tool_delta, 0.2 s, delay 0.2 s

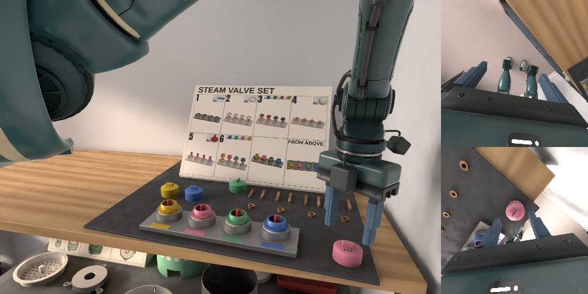R 212 254 426, 0 100 1, 56 1 -83, 58. L -595 84 495, 0 100 0, 96 0 28, 110. Base. Camera 1141, 0 26 97, 100 1 0

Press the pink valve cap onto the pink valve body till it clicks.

R501501506500500501500 L500500500 B500500500
